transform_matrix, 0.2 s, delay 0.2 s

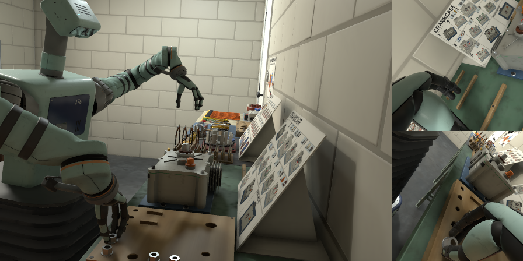R 413 -278 896, 0 0 -100, 10 100 0, 14, tips 13 26 105, 18 52 105, 4 52 106. L 365 360 1093, 1 0 -100, -98 19 -1, 66, tips 13 0 105, 20 -79 106, 5 -78 105. Camera 741 -872 1241, -26 95 -18, 96 28 6
right matrix: -0.995 0.095 0.001 0.413 0.095 0.995 0.005 -0.278 -0.001 0.005 -1.000 0.896; gripper: 0.014; thumb: 0.013 0.026 0.105; index: 0.018 0.052 0.105; middle: 0.004 0.052 0.106
left matrix: -0.194 -0.981 0.005 0.365 -0.981 0.194 -0.002 0.360 0.001 -0.005 -1.000 1.093; gripper: 0.066; thumb: 0.013 0.000 0.105; index: 0.020 -0.079 0.106; middle: 0.005 -0.078 0.105

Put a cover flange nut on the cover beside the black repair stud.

right matrix: -0.995 0.096 0.001 0.413 0.096 0.995 0.005 -0.278 -0.001 0.005 -1.000 0.896; gripper: 0.000; thumb: 0.013 0.031 0.103; index: 0.018 0.051 0.105; middle: 0.004 0.049 0.104
left middle: 0.006 -0.079 0.105
